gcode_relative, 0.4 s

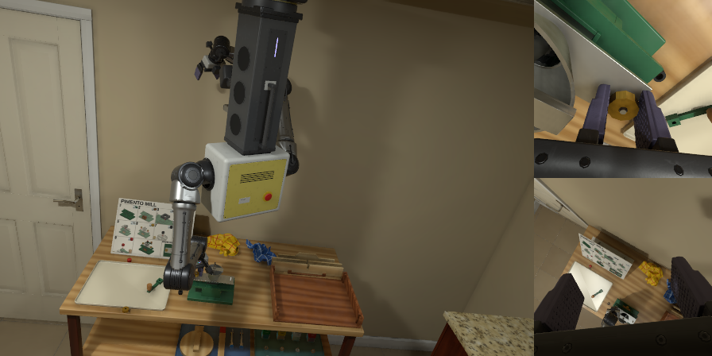R 450 -9 997, 58 5 -81, 14 -99 4, 94. L 121 120 119, 0 0 -100, 6 100 0, 29. Base. Camera -1129 753 1315, 72 -55 -42, -54 -82 16

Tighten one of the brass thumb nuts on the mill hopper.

T2 G91 G1 X-0.9 Y-0.2 Z-0.1 A0.0 B-0.1 C-51.2 S0.0
